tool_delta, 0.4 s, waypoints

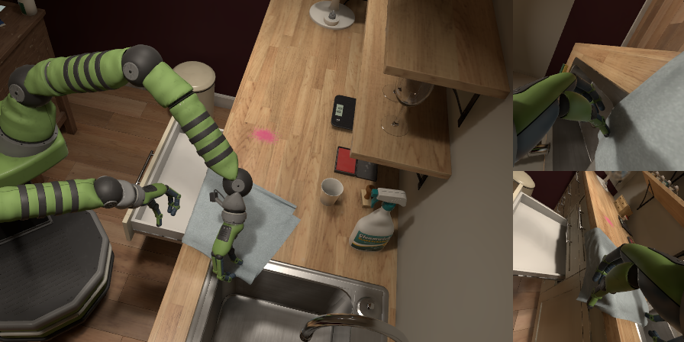R -159 1170 728, 28 95 -10, 64 -11 76, 34, tips 15 16 147, 23 65 144, 6 64 144. L 51 1166 573, 33 92 -20, 51 0 86, 32, tips 15 -17 147, 23 -65 144, 6 -64 144. Camera 2098, 8 79 61, 100 -10 0

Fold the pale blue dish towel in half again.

R495497484500500500499t500501500i500500500m500501500 L494496486500500500501t500500499i500500500m500500500
